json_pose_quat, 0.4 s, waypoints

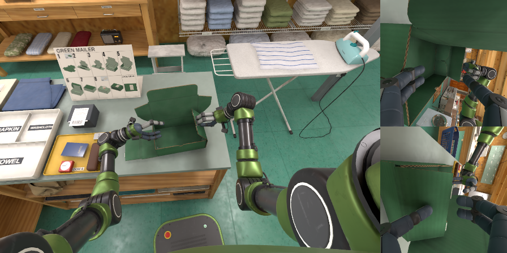R 538 -145 140, 8 90 -42, -18 43 88, 39, tips 0 -27 129, 12 29 131, -12 29 131. L 562 40 118, 11 -94 -32, 3 -32 95, 71, tips 0 45 145, 12 -43 147, -12 -44 147. Base. Camera 93 -16 850, 52 -11 -84, -20 -98 0
{"right": {"position": [0.538, -0.145, 0.140], "rotation": [0.085, -0.056, 0.842, 0.530], "gripper": 0.039, "thumb": [0.000, -0.027, 0.129], "index": [0.012, 0.029, 0.131], "middle": [-0.012, 0.029, 0.131]}, "left": {"position": [0.562, 0.040, 0.118], "rotation": [0.582, 0.811, 0.044, 0.037], "gripper": 0.071, "thumb": [0.000, 0.045, 0.145], "index": [0.012, -0.043, 0.147], "middle": [-0.012, -0.044, 0.147]}, "base": [0.000, 0.000, 0.000]}

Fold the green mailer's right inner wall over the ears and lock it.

{"right": {"position": [0.541, -0.161, 0.096], "rotation": [0.090, -0.048, 0.879, 0.466], "gripper": 0.043, "thumb": [0.000, -0.031, 0.130]}, "left": {"position": [0.560, 0.037, 0.102], "rotation": [0.600, 0.798, 0.040, 0.032], "gripper": 0.093, "index": [0.012, -0.063, 0.144], "middle": [-0.012, -0.068, 0.143]}}
